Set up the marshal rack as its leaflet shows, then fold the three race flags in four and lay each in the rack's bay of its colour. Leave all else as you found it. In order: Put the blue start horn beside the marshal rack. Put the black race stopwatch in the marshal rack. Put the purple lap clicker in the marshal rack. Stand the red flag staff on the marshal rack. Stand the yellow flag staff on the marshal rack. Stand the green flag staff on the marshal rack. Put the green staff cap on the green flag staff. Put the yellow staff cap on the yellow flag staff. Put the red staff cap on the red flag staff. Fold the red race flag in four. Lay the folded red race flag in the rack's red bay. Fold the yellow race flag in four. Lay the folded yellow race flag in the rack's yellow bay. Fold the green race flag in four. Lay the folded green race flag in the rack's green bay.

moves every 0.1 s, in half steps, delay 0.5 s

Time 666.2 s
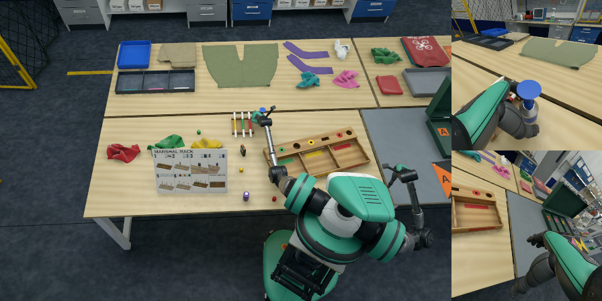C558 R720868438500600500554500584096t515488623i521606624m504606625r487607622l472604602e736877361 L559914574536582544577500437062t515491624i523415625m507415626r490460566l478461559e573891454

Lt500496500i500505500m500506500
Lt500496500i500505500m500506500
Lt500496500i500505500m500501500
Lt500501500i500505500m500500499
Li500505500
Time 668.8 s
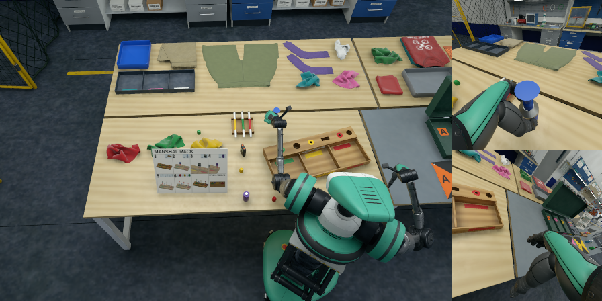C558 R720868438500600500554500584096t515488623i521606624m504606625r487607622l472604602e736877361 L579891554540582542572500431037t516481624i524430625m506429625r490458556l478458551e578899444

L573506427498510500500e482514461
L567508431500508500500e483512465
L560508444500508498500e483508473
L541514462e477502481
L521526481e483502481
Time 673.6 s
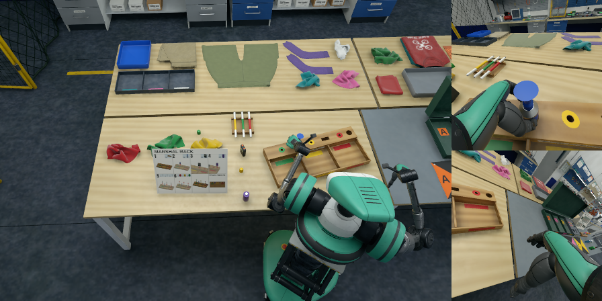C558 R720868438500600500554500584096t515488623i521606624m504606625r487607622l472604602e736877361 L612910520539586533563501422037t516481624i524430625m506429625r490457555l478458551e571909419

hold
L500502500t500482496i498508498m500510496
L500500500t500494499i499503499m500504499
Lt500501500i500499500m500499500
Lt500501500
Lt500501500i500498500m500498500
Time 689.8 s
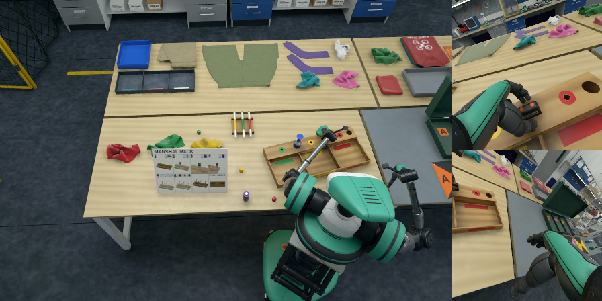C558 R720868438500600500554500584096t515488623i521606624m504606625r487607622l472604602e736877361 L661912534533594509529499404044t515483624i524424625m506424625r490459564l478460558e594895449

L482424495
L480412491500502500500t500503500i500497500m500497500e493482522
L473414471500510500500t500506500i500494500m500494500
L468428449498520500500t500502500i500498500m500498500
L461448436498526500500t500506500i500494500m500494500
L457462432500528500500t500505500i500495500
L451482428500528500500
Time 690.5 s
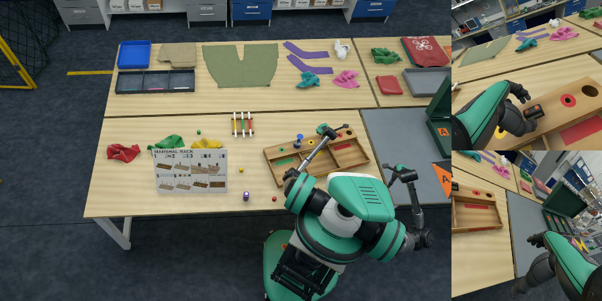C558 R720868438500600500554500584096t515488623i521606624m504606625r487607622l472604602e736877361 L659904533533594509529499404044t515482624i524424625m506424625r490460566l479461560e594894450

L445494422500528500500m500498500
L441504420498528500500
L443504422500528500500
L449504432500524500500
L456502442500520500500
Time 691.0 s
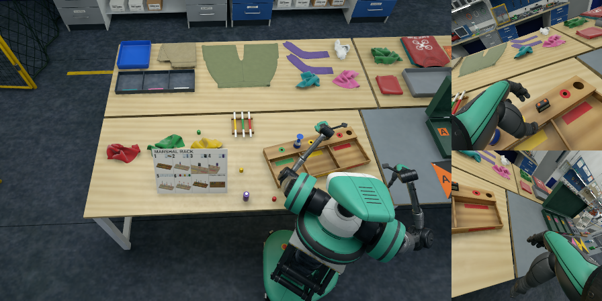C558 R720868438500600500554500584096t515488623i521606624m504606625r487607622l472604602e736877361 L650887521534594504514500401058t515489625i524417625m506417625r490460566l479461560e586895450

L464500455498516502500
L473500467498514502500
L485500483
L494500492
hold
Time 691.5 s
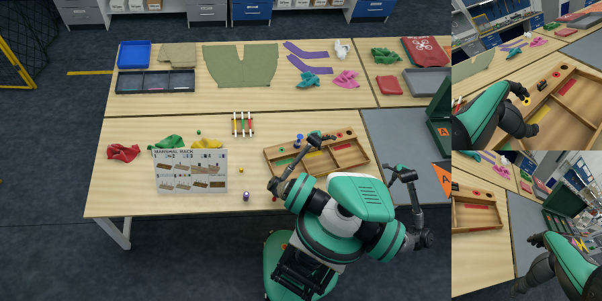C558 R720868438500600500554500584096t515488623i521606624m504606625r487607622l472604602e736877361 L637887502535594498491501400062t515491624i524415625m506415625r490460566l479461560e571901439

L500500500
hold
B500500502
B499500508
B498499518
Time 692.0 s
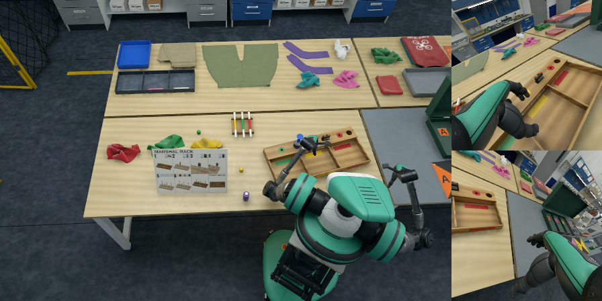C558 R720868438500600500554500584096t515488623i521606624m504606625r487607622l472604602e736877361 L631887495534594494482500402062t515491624i524415625m506415625r490460566l479461560e566903434

B497498529
B497498539
B496497548
B495497557
B494496565
B494496572
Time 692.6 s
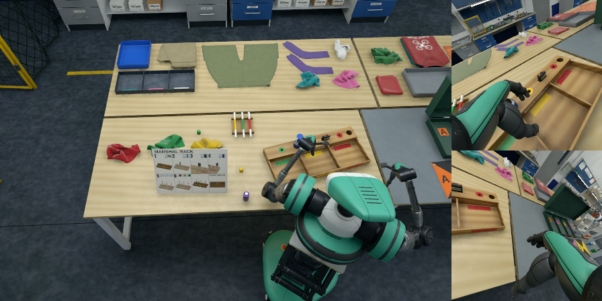C558 R717868440500600500551500586096t515488623i521606624m504606625r487607622l472604602e736877364 L626887494534594495485500401062t515491624i524415625m506415625r490460566l479461560e564903432

B493496577
B493496581
B493495584
B493495587
B492495587
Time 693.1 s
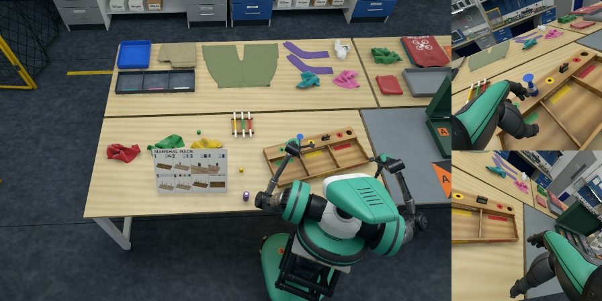C558 R701868454500600500533500594096t515488623i521606624m504606625r487607622l472604602e734877381 L602887490534594501504500400062t515491624i524415625m506415625r490460566l479461560e553903418

B492495586
B492495584
B493496581
B494496576
B494496569
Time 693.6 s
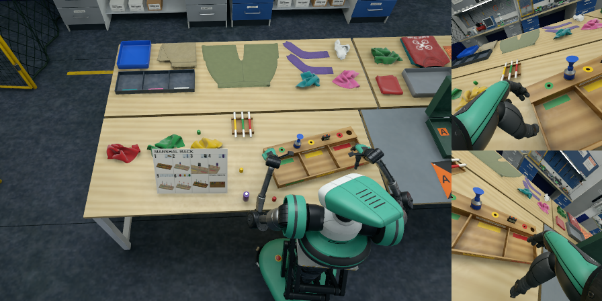C558 R673868468500600500505500600096t515488623i521606624m504606625r487607622l472604602e726877407 L567887474532594511533500406062t515491624i524415625m506415625r490460566l479461560e541903392

B494496562
B495497555
B496498547
B497498537
B498498526
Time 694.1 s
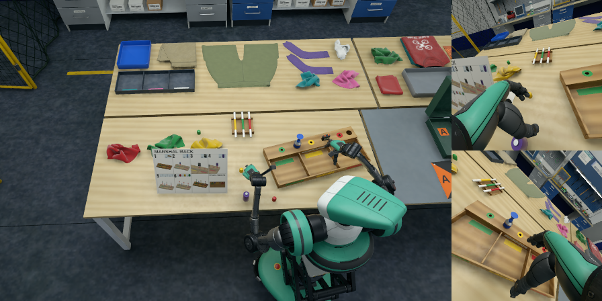C558 R642868474500600500476500597096t515488623i521606624m504606625r487607622l472604602e710877430 L539887449528594520558500419062t515491624i524415625m506415625r490460566l479461560e538903363

B499499516
hold
hold
hold
L501514502
